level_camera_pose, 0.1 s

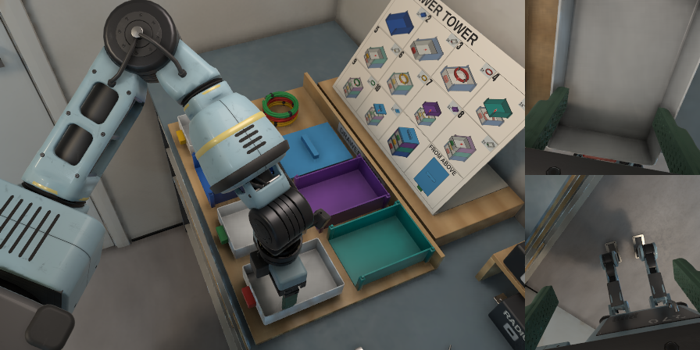R -99 456 25, 0 100 0, -25 0 -97, 110. L 27 748 355, 0 100 0, 39 0 -92, 81. Camera 1644, 0 78 63, 100 0 0
R475614256500600500475500403110 L507687339500600500539500408081

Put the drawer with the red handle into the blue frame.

L507681339500600500539500408109
